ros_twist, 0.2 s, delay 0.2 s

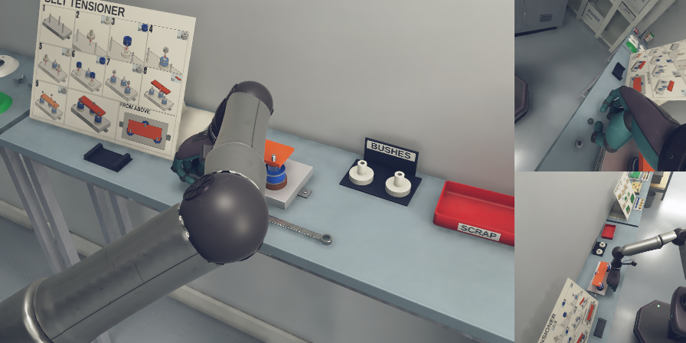R 528 40 917, 0 0 -100, -10 99 0, 9, tips 17 30 106, 18 65 108, 6 43 72, -10 41 62, -22 40 57. Base. Camera -100 -523 1641, 64 43 -64, 52 -85 -6

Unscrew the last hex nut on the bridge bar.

twist: {linear: {x: 0.052, y: 0.023, z: 0.057}, angular: {x: 0.00, y: 0.00, z: -1.75}}
gripper: {position: 0.009}
thumb: {thumb_x: 0.000, thumb_y: 0.000, thumb_z: 0.000}
index: {index_x: 0.000, index_y: 0.000, index_z: 0.000}
middle: {middle_x: 0.000, middle_y: 0.000, middle_z: 0.000}
ring: {ring_x: 0.000, ring_y: 0.000, ring_z: 0.008}
little: {little_x: 0.000, little_y: 0.000, little_z: 0.000}
cmd_vel: {linear: {x: 0.000, y: 0.000}, angular: {z: 0.00}}
